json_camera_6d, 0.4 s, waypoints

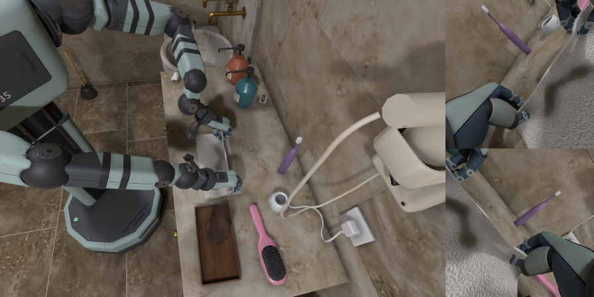R 28 119 767, 22 47 85, 96 -28 -9, 0, tips 14 37 103, 18 49 106, 3 48 104, -11 47 101. L -4 -40 862, 2 52 85, -100 4 -1, 4, tips 11 -33 104, 18 -46 105, 4 -53 104, -11 -46 102. Camera 737, 7 -53 -84
{"right": {"position": [0.028, 0.119, 0.767], "rotation": [-0.197, -0.836, 0.513, 0.956, -0.280, -0.090], "gripper": 0.000, "thumb": [0.014, 0.037, 0.103], "index": [0.018, 0.049, 0.106], "middle": [0.003, 0.048, 0.104], "ring": [-0.011, 0.047, 0.101]}, "left": {"position": [-0.004, -0.040, 0.862], "rotation": [0.042, 0.851, -0.523, -0.999, 0.044, -0.009], "gripper": 0.004, "thumb": [0.011, -0.033, 0.104], "index": [0.018, -0.046, 0.105], "middle": [0.004, -0.053, 0.104], "ring": [-0.011, -0.046, 0.102]}}

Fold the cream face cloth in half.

{"right": {"position": [0.029, 0.118, 0.766], "rotation": [-0.195, -0.835, 0.514, 0.955, -0.280, -0.093], "gripper": 0.016, "thumb": [0.013, 0.024, 0.105], "index": [0.018, 0.053, 0.106], "middle": [0.004, 0.054, 0.105], "ring": [-0.011, 0.054, 0.102]}, "left": {"position": [-0.002, -0.041, 0.860], "rotation": [0.047, 0.852, -0.521, -0.999, 0.048, -0.013], "gripper": 0.018, "thumb": [0.013, -0.023, 0.104], "index": [0.018, -0.055, 0.105], "middle": [0.004, -0.054, 0.105], "ring": [-0.011, -0.056, 0.102]}}
